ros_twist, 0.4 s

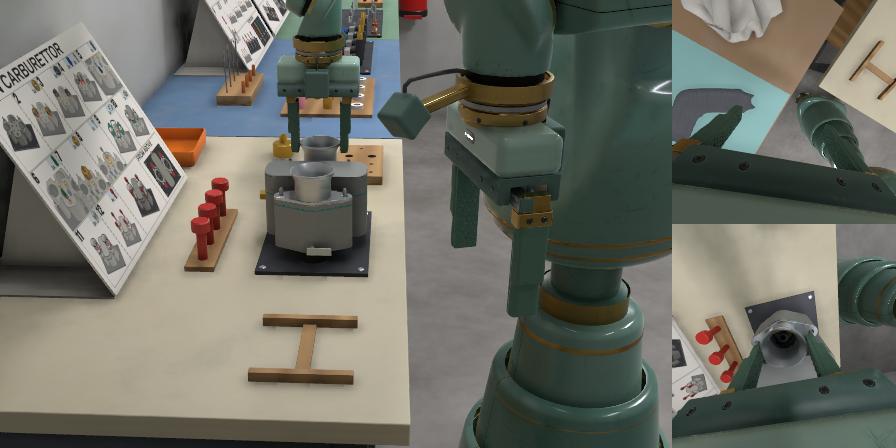R 350 -161 131, 0 0 -100, -96 28 0, 58. L 335 430 222, 0 0 -100, 0 -100 0, 110. Base. Camera 590 1008 529, -20 -89 -40, -98 22 -1

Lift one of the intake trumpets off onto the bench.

right_twist: {linear: {x: -0.001, y: 0.002, z: 0.022}, angular: {x: 0.00, y: 0.00, z: 0.00}}
right_gripper: {position: 0.053}
left_twist: {linear: {x: 0.000, y: 0.000, z: 0.000}, angular: {x: 0.00, y: 0.00, z: 0.00}}
left_gripper: {position: 0.110}
cmd_vel: {linear: {x: 0.000, y: 0.000}, angular: {z: 0.000}}
